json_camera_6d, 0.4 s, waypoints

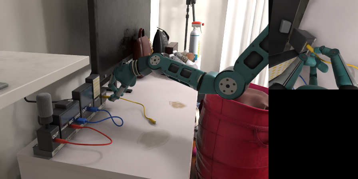R -96 28 991, -55 72 43, 79 62 -3, 17, tips 0 29 105, 9 5 148, -9 5 148. Base. Camera 405, 0 -94 -33
{"arm": {"position": [-0.096, 0.028, 0.991], "rotation": [0.289, -0.324, 0.901, 0.786, 0.618, -0.030], "gripper": 0.017, "thumb": [0.000, 0.029, 0.105], "index": [0.009, 0.005, 0.148], "middle": [-0.009, 0.005, 0.148]}, "base": [0.000, 0.000, 0.000]}

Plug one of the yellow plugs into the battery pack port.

{"arm": {"position": [-0.093, 0.030, 0.991], "rotation": [0.288, -0.323, 0.902, 0.788, 0.615, -0.032], "gripper": 0.023, "thumb": [0.000, 0.029, 0.106], "index": [0.015, 0.009, 0.147], "middle": [-0.015, 0.009, 0.147]}, "base": [0.000, 0.000, 0.000]}
